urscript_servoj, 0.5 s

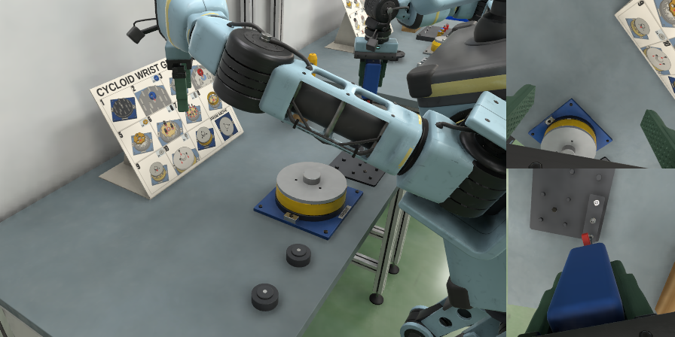R joints 137 72 -110 121 -81 91 113, 400 -355 191, 0 -1 -100, 91 41 0, 42. L joints 132 19 -101 54 -72 99 71, 618 188 302, 0 0 -100, 60 -80 0, 110. Torso joints 454. Base. Camera 12 855 688, 46 -70 -54, -84 -54 0
servoj([2.3972, 1.2533, -1.9213, 2.1033, -1.4087, 1.5824, 1.9691]) # right
rq_move(158) # right
servoj([2.2996, 0.3366, -1.7560, 0.9367, -1.2526, 1.7247, 1.2349]) # left
rq_move(1) # left
set_torso([0.454])
set_base([0.000, 0.000, 0.0000])

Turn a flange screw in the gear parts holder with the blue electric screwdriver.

servoj([2.3973, 1.2528, -1.9207, 2.1030, -1.4076, 1.5833, 1.9696]) # right
rq_move(181) # right
set_base([0.000, 0.000, 0.0002])
